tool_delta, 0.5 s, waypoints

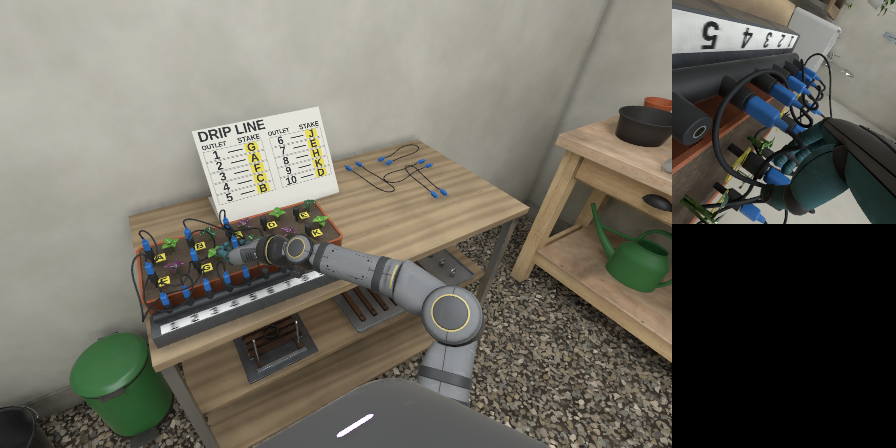R -240 574 629, -47 31 83, -87 3 -50, 22, tips 12 21 104, 16 56 105, 3 56 105. Base. Camera 1544, 0 63 78, 100 0 0

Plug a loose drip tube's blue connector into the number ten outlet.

R497499475501500500499t500500500i501500500m500500499 B500500500
